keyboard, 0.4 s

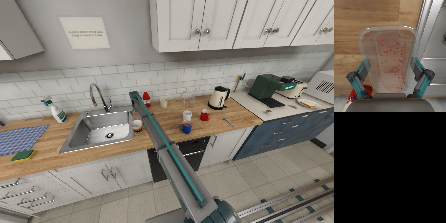R -294 719 868, 0 100 0, -95 0 -32, 96. Camera 748, 0 61 79, 100 0 0

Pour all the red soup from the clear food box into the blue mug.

> r41
